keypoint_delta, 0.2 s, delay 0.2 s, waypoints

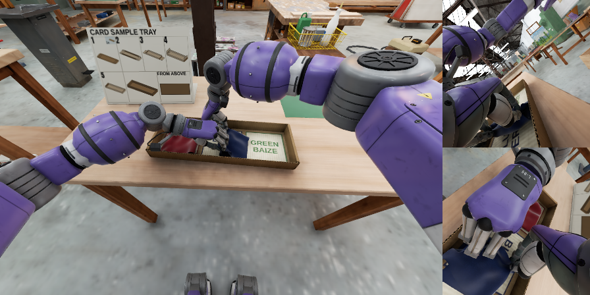R 6 392 399, 50 86 6, -86 49 16, 0, tips 15 37 123, 21 47 125, 5 46 125, -13 47 122. L -6 392 307, 49 87 4, -87 49 10, 0, tips 15 -46 121, 19 -59 125, 4 -58 125, -13 -57 123. Base. Camera 1275, 0 79 62, 100 0 0

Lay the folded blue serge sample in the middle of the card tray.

R455513504510493500510495500t503529486i497481491m500491495r500501500 L455511504510495500510493500t504479489i501518492m501507496r500503499 B500501500
